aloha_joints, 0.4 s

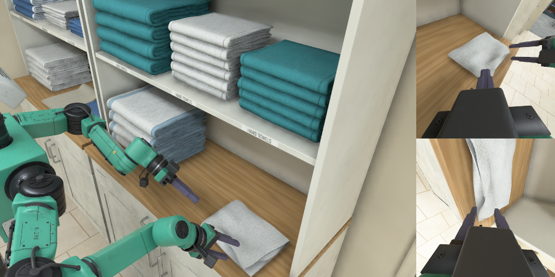R joints 82 121 -104 131 44 -36 -40, 409 -489 62, 68 -20 -71, 68 -20 70, 41. L joints 84 -3 -99 89 47 -35 69, 446 -307 103, 31 -75 -58, -77 -55 31, 0. Torso joints 679. Camera -37 -865 810, 58 60 -55, 72 -69 0
[1.462, -0.054, -1.732, 1.551, 0.813, -0.611, 1.213, 0.00, 1.435, 2.111, -1.818, 2.294, 0.774, -0.623, -0.703, 0.51, 0.679]

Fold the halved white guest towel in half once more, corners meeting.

[1.462, -0.054, -1.732, 1.551, 0.814, -0.611, 1.213, 0.00, 1.436, 2.096, -1.824, 2.278, 0.768, -0.618, -0.696, 0.51, 0.679]
